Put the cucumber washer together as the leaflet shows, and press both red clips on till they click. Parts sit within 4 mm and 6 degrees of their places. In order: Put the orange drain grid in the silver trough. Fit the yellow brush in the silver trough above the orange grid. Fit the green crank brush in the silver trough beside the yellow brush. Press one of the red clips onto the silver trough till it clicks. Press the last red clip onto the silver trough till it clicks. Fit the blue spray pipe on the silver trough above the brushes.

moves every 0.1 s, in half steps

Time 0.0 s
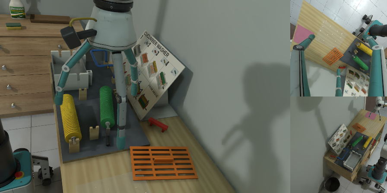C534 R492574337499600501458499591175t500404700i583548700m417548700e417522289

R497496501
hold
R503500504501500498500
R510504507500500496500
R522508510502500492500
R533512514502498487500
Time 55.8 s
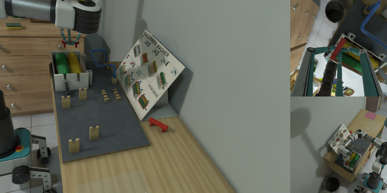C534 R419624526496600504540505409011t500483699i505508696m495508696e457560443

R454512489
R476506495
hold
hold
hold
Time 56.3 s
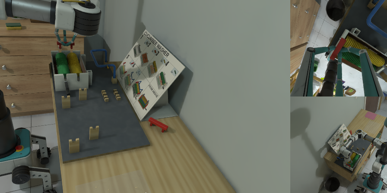C534 R415626525495600504540505408011t500483699i505508696m495508696e457561443

hold
hold
hold
R499498502
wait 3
R495512502504502497500
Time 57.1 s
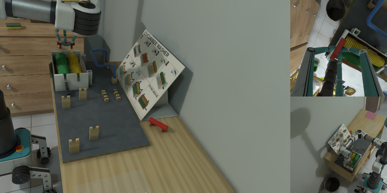C534 R415626525495600504539505408011t500483699i505508696m495508696e457561443

R491526500506504496500
R491536500
R496536500
R497534501
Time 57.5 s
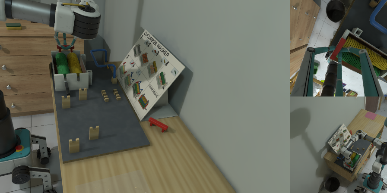C534 R415632526496600507538507408011t500483699i505508696m495508696e457564442

R497530501
R497524501
R497518501
R497514501
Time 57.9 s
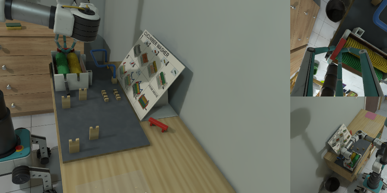C534 R415635525496600507538507408011t500483699i505508696m495508696e457567441

hold
R497504501
R497500501i491488496
R499494502
R499492502
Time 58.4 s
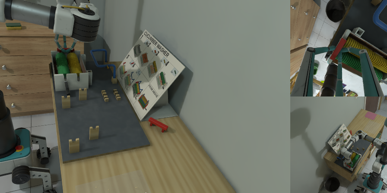C534 R415635525496600507538508408011t500483699i505508696m495508696e457567441

hold
hold
R497494501
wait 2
Rt500509498i495494498m505494498
Rt500499500i499500500m500499500
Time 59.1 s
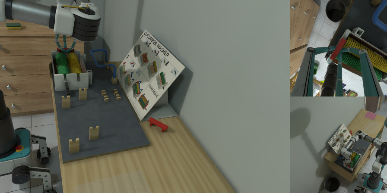C534 R415634525496600506538507408012t500483699i505509697m495509697e457566441

Ri501500500m499500500
Rt500499500i502500500m499500500
Rt500499500i502500500m498501500
Rt500498500i503501500
Rt500491500i513504501m488504501
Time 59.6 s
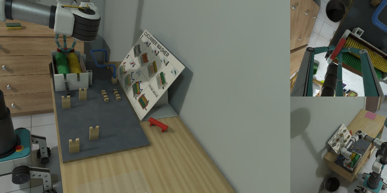C534 R415634525496600507538507408017t500480699i507510697m492510697e457566441

Rt500493500i516504502m487503502
Rt500496500i512502502m488502502
hold
hold
